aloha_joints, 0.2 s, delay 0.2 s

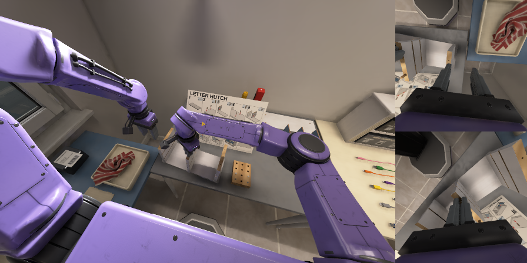R joints 86 -2 91 88 50 111 -90, 391 126 173, 0 0 -100, 59 81 0, 6. L joints 166 6 -8 124 6 -47 0, 410 306 229, 1 0 -100, 13 99 0, 46. Torso joints 784. Base. Head 14 52. Camera 121 17 694, 60 15 -79, 24 -97 0
[2.889, 0.112, -0.145, 2.165, 0.110, -0.823, -0.003, 0.49, 1.497, -0.032, 1.585, 1.528, 0.867, 1.932, -1.576, 0.07, 0.784, 0.000, 0.000, 0.000, 0.246, 0.908]

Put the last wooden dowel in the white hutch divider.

[2.885, 0.113, -0.146, 2.159, 0.111, -0.827, -0.003, 0.49, 1.488, -0.032, 1.580, 1.523, 0.867, 1.923, -1.577, 0.00, 0.784, 0.000, 0.000, 0.000, 0.246, 0.908]
